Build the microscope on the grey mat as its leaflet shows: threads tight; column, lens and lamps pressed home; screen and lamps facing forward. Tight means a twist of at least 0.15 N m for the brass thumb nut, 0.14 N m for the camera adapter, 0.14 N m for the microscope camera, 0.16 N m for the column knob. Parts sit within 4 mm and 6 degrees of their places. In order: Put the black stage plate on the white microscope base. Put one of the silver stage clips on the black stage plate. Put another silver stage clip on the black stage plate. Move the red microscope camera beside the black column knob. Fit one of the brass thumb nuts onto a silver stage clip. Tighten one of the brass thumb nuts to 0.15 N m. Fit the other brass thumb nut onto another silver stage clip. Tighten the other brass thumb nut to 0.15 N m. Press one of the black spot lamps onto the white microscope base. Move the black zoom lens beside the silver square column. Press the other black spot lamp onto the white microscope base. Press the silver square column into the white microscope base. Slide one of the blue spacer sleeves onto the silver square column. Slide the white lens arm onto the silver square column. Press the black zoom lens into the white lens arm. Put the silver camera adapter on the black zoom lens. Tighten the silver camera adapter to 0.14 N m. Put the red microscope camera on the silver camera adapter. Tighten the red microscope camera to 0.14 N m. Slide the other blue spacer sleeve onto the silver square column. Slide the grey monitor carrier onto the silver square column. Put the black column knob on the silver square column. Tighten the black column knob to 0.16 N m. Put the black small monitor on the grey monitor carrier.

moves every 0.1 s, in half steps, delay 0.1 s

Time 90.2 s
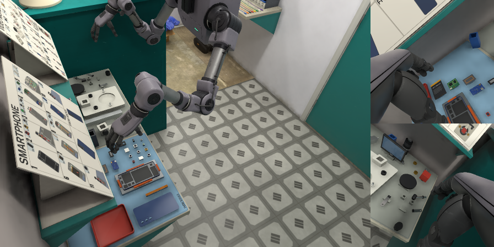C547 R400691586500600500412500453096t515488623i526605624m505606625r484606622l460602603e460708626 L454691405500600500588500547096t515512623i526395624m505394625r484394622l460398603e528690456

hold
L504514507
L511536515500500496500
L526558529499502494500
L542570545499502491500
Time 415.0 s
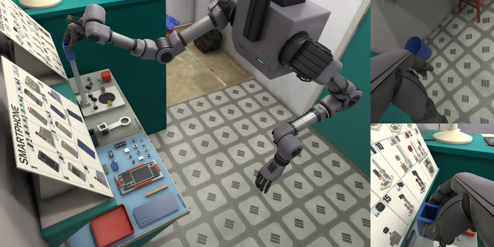C547 R381660507452584474452500588030t515525624i523570625m505570625r488543556l472541551e485663511 L609758407534594507586466538096t515512623i526395624m505394625r484394622l460398603e673669453

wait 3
R500500500
hold
R498504501
R498506501
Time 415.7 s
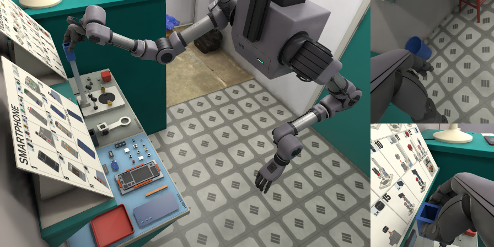C547 R381660507452584474452500588030t515525624i523570625m505570625r488543556l472541551e485663511 L609758407534594507586466538096t515512623i526395624m505394625r484394622l460398603e673669453

R500508500
R502508499
R500508500
R500508500
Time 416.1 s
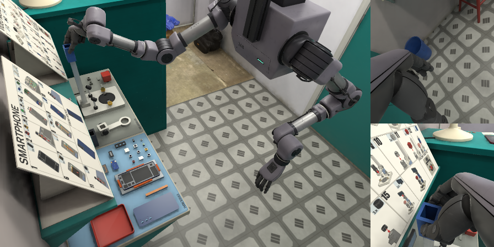C547 R381662507452584474452500588030t515525624i523570625m505570625r488543556l472541551e485664511 L609758407534594507586466538096t515512623i526395624m505394625r484394622l460398603e673669453

R500506500
hold
Rt502530489
hold
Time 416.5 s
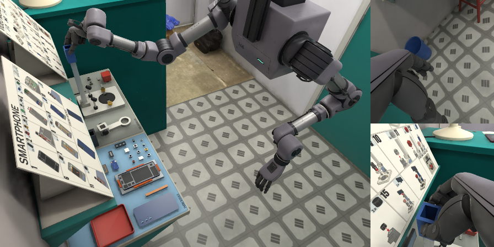C547 R381663507452584474452500588030t515525624i522570625m505570625r488543556l472541551e486665511 L609758407534594507586466538096t515512623i526395624m505394625r484394622l460398603e673669453

hold
R500518500
R500538500501500497500
R500562500
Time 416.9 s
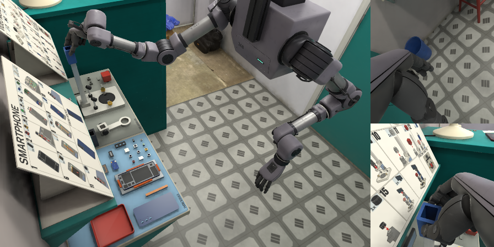C547 R381667507453584474452500588030t514525624i522569625m505570625r488543556l472541551e487666512 L609758407534594507586466538096t515512623i526395624m505394625r484394622l460398603e673669453

R500576500
R501584502
R501584502
R500584500t504530489
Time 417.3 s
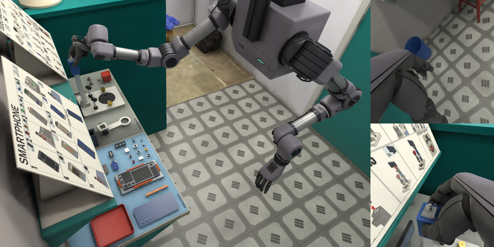C547 R381684507453584474452500588030t514525624i522569625m505570625r488543556l472541551e491672514 L609758407534594507586466538096t515512623i526395624m505394625r484394622l460398603e673669453

R500582500
R501584502
R501582502
R500582500
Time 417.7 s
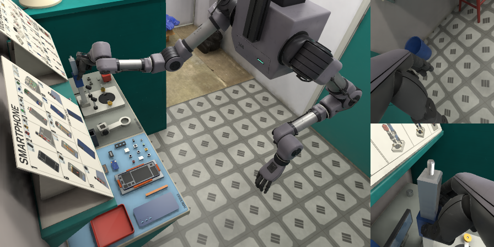C547 R381703507453584474452500588030t514525624i522569625m505570625r488543556l472541551e495676514 L609758407534594507586466538096t515512623i526395624m505394625r484394622l460398603e673669453

R500582500
R503584501
R503578501
R500562500
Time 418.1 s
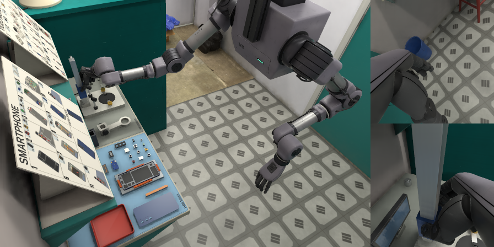C547 R381720507453584474452500588030t515525624i522570625m505570625r488543556l472541551e496677514 L609758407534594507586466538096t515512623i526395624m505394625r484394622l460398603e673669453

R500540500
R501518502
hold
R501502502
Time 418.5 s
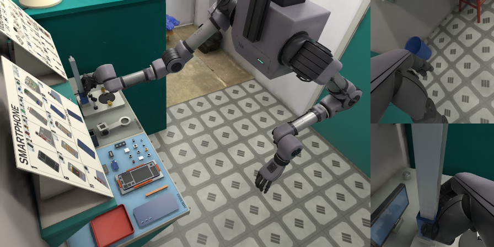C547 R381726507453584474452500588030t515525624i522569625m505570625r488543556l472541551e496677513 L609758407534594507586466538096t515512623i526395624m505394625r484394622l460398603e673669453

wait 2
R501500502t502516496i499491498m500493498
R503498501t500501500i500499500m500499500
Rt500499500i500501500m500501500
hold
Rt500500499i500501500m500501500
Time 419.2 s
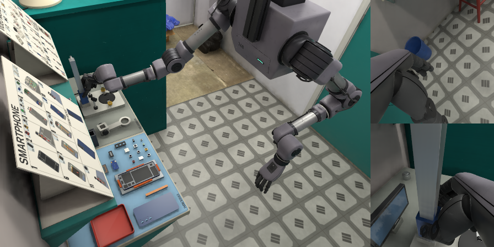C547 R381725507453584474452500588034t515522624i523571626m505571625r488543556l472541551e496677513 L609758407534594507586466538096t515512623i526395624m505394625r484394622l460398603e673669453

Ri500501500m500501500
R500498500t500496500i500505500m500505500
R503494501t500491500i501508500m500508500r500498504l500498504
R507484505m500508500r500499505l500499504
R512476509t500495500i500503500m500504500r500499505l500499504
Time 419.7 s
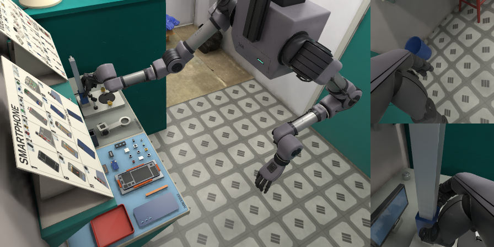C547 R382724507453584474452500588049t515515624i523579626m505579625r488542559l473539554e497678514 L609758407534594507586466538096t515512623i526395624m505394625r484394622l460398603e673669453

R517470509r500499505l500499505
R516472507m500499500r500499504
R510482506r500498504l500499504
Rl500499502
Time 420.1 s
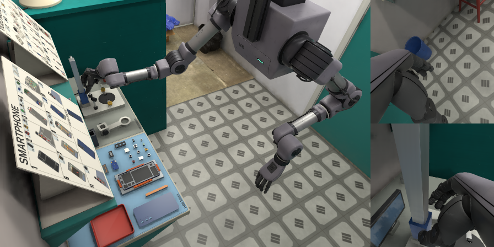C547 R385718509453584474452500588051t515514624i523579626m505580625r489541565l473538558e500682517 L609758407534594507586466538096t515512623i526395624m505394625r484394622l460398603e673669453

hold
hold
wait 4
R512492505502498496500t500502500i500499500m500499500
R530488508505496493500t500507500i500496500m500497500r500501498l500500498
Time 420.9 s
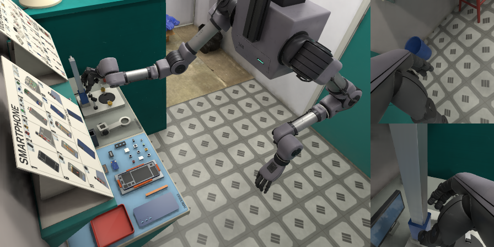C547 R386718510454585474452500588050t515514624i523579626m505579625r489540566l473537560e501682517 L609758407534594507586466538096t515512623i526395624m505394625r484394622l460398603e673669453

R554506494507496489500t500502500i500499500m500499500r500501500l500501500
R570526474508496486500r500500501l500500501
R574528448508496486500t500497500i500502500l500500501
R568522433508496486500
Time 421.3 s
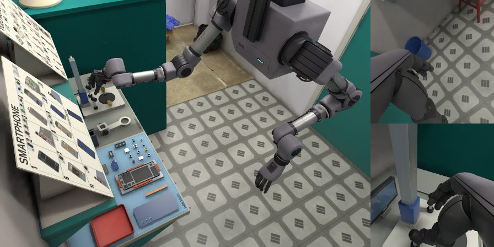C547 R400721505463590478449500586047t515516624i523578626m505578625r489540566l473538560e509689516 L609758407534594507586466538096t515512623i526395624m505394625r484394622l460398603e673669453

R560518424506498487500
R557518419506498487500
R553522419508496486500
R546526420508496486500
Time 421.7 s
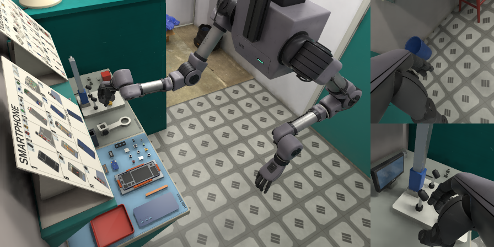C547 R413726488472594483447500585048t515515624i523578626m505578625r489540566l473538560e517690503 L609758407534594507586466538096t515512623i526395624m505394625r484394622l460398603e673669453

R545532421508494486500
R540538424508492486500
R525540447506494490500
R512536472503496494500
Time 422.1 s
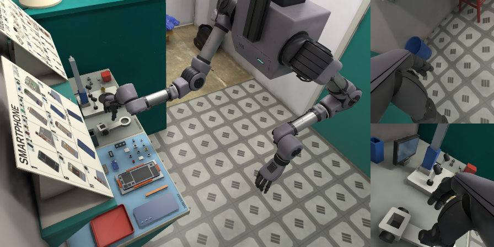C547 R422734473482598488443500582048t515515624i523578626m505578625r489540566l473538560e519687493 L609758407534594507586466538096t515512623i526395624m505394625r484394622l460398603e673669453

R506522490
hold
hold
R498500501
R498504501
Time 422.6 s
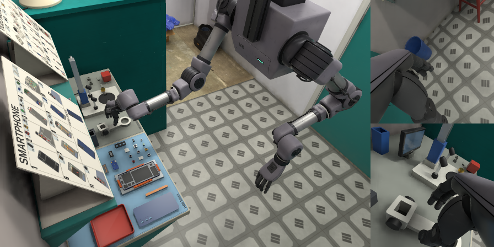C547 R423736471483598488443500582048t515515624i523578626m505578625r489540566l473538560e519686492 L609758407534594507586466538096t515512623i526395624m505394625r484394622l460398603e673669453

R497520499
R496536498
R496540498
R496536498501502502500t500502500i500498500m500498500
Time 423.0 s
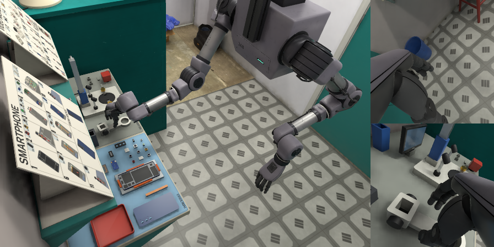C547 R422742471483598488443500582048t515515624i523578626m505578625r489540566l473538560e517685492 L609758407534594507586466538096t515512623i526395624m505394625r484394622l460398603e673669453

R496530498t500505500i499495500m500495500
R496520498i499495500
R499512498t500505500i499494500m500495500
Rt500504500i499494500m500495500
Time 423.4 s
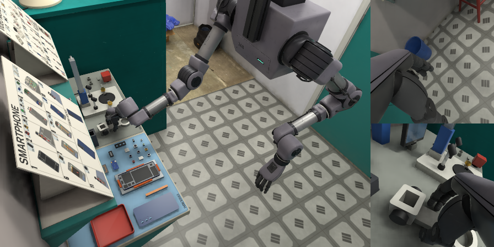C547 R421747471482598489443499582040t515519624i523574626m505573625r489540566l473538560e515684491 L609758407534594507586466538096t515512623i526395624m505394625r484394622l460398603e673669453

Ri499494499
Rt500503500i499494499m500496500
Rt500504500i499495500m500495500
Rt500504500m500495500
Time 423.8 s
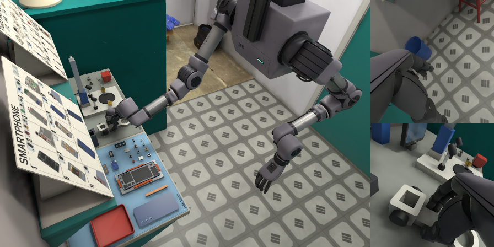C547 R421747471482598489443499582032t515522624i522566625m505571625r489540566l473538560e515684491 L609758407534594507586466538096t515512623i526395624m505394625r484394622l460398603e673669453

Rt500499500i500499500m500495500
R503504498i500501500m500495500
Rm500495500
R503504498m500494500
hold
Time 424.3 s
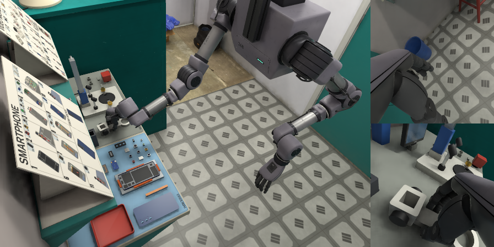C547 R421747471482598489443499582031t515521624i522566626m505567626r489540566l473538560e515684491 L609758407534594507586466538096t515512623i526395624m505394625r484394622l460398603e673669453

Rm500494500
Rm500494499
Rm500493499
Rt500502500i500499500m500498499
Rt501513497i499494498m500493497r500500499l500500499
Rt502525493i499488496m500488494r500500497l500500497
Rt503532489i499485495m500483492
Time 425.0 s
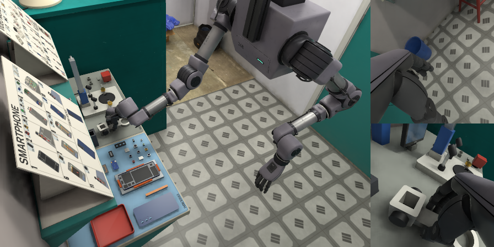C547 R421747471482598489443499582026t515523624i522564625m505564626r489540566l473538559e515684491 L609758407534594507586466538096t515512623i526395624m505394625r484394622l460398603e673669453

R503502498t503530490r500500497
Rr500500497l500500498
R503502498r500500497l500500498
Rr500500497l500500498
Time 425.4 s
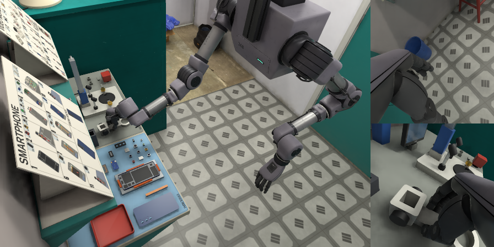C547 R421747471482598489443499582024t514525624i522564625m505564625r489540562l473538556e515684491 L609758407534594507586466538096t515512623i526395624m505394625r484394622l460398603e673669453

R503500498r500500497l500500498
R502492499
R502482499t503526492i499487496m500485494r500501497l500501498
R498474501t503522494i499490497m500487495l500501498
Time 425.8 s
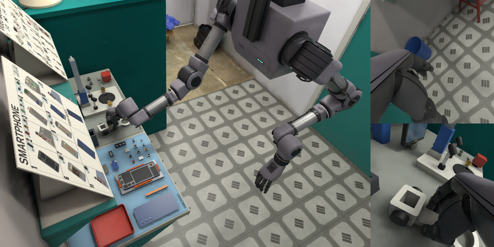C547 R422746471483598489443499582024t514524624i522564625m505564625r489540558l473538554e516684491 L609758407534594507586466538096t515512623i526395624m505394625r484394622l460398603e673669453

R498472501t503521494m500488495
R498472501m500488495r500501499l500501499
R499476498t502524493i499489497m500487495r500502499l500501499
Rt502527492i499487496m500485494
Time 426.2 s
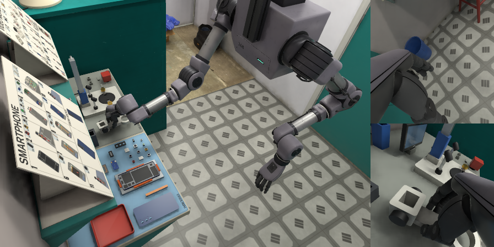C547 R422741471482598489443499582025t515524624i522564625m505563625r488541556l473539552e517685491 L609758407534594507586466538096t515512623i526395624m505394625r484394622l460398603e673669453

R498496501t503530490i499486495m500484493l500501499
hold
hold
R498480501
